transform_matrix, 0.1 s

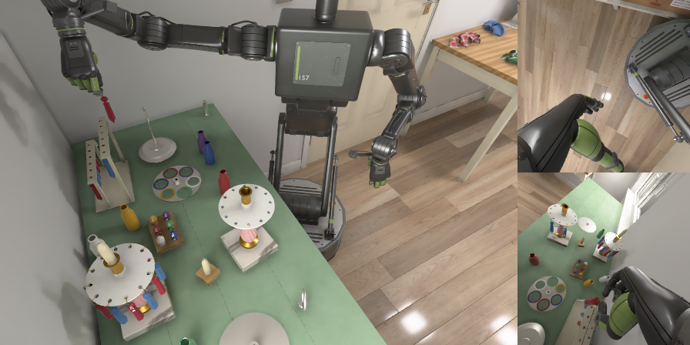R 366 -584 1185, -19 -8 -98, 90 39 -21, 3, tips 18 33 106, 18 58 108, 7 45 63, -10 43 56, -22 42 51. L 84 267 699, -78 7 -62, -62 -20 76, 96, tips 15 12 123, 21 -106 124, 4 -106 125, -13 -107 122, -28 -104 102. Base. Camera 1026 -65 1630, -68 -10 -73, -13 99 -1
right matrix: -0.399 0.897 -0.191 0.366 0.917 0.390 -0.085 -0.584 -0.001 -0.209 -0.978 1.185; gripper: 0.003; thumb: 0.018 0.033 0.106; index: 0.018 0.058 0.108; middle: 0.007 0.045 0.063; ring: -0.010 0.043 0.056; little: -0.022 0.042 0.051
left matrix: 0.071 -0.624 -0.778 0.084 -0.978 -0.196 0.068 0.267 -0.195 0.757 -0.624 0.699; gripper: 0.096; thumb: 0.015 0.012 0.123; index: 0.021 -0.106 0.124; middle: 0.004 -0.106 0.125; ring: -0.013 -0.107 0.122; little: -0.028 -0.104 0.102
base: 0.000 0.000 0.000

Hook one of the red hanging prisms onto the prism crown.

right matrix: -0.617 0.771 -0.157 0.373 0.787 0.606 -0.116 -0.548 0.006 -0.196 -0.981 1.188; gripper: 0.000; thumb: 0.018 0.036 0.105; index: 0.019 0.054 0.106; ring: -0.010 0.042 0.056
left matrix: 0.071 -0.623 -0.779 0.084 -0.978 -0.195 0.067 0.267 -0.194 0.758 -0.623 0.698
base: 0.000 0.000 0.001
